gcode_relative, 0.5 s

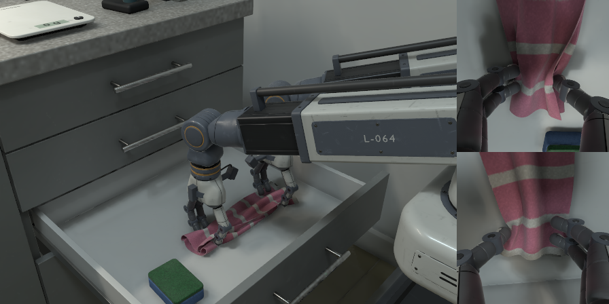R 507 85 18, -1 0 -100, 100 -9 -1, 47, tips 0 -35 145, 12 29 146, -12 28 146. L 521 284 17, -1 0 -100, -100 7 1, 37, tips 0 31 146, 12 -23 146, -12 -23 146. Camera -41 794 667, 60 -61 -51, -71 -70 0

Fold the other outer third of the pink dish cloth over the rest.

T1 G91 G1 X0.0 Y0.0 Z0.0 A0.0 B0.0 C0.0 S83.7
T1 M100 (thumb) 0.0 -12.1 0.0
T1 M100 (index) 0.0 23.8 -0.5
T1 M100 (middle) 0.0 24.5 -0.4
T2 G91 G1 X-0.6 Y0.4 Z0.3 A0.0 B0.0 C0.0 S84.6
T2 M100 (thumb) 0.0 17.1 0.2
T2 M100 (index) 0.0 -30.5 -0.9
T2 M100 (middle) 0.0 -29.4 -0.9
